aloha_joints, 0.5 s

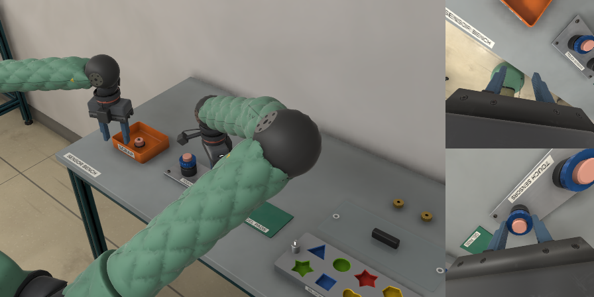R joints -29 136 25 117 122 -63 96, 666 -330 64, 0 0 -100, 81 58 0, 48. L joints 107 25 -84 109 -71 97 -95, 636 -49 164, 0 0 -100, 0 -100 0, 52. Torso joints 452. Camera -424 -770 1042, 74 29 -60, 32 -95 -6
[1.872, 0.444, -1.474, 1.897, -1.243, 1.693, -1.658, 0.48, -0.511, 2.377, 0.441, 2.045, 2.127, -1.098, 1.678, 0.43, 0.452]

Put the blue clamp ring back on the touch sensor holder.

[1.873, 0.444, -1.474, 1.898, -1.243, 1.692, -1.657, 0.48, -0.528, 2.355, 0.469, 2.046, 2.107, -1.119, 1.971, 0.56, 0.453]
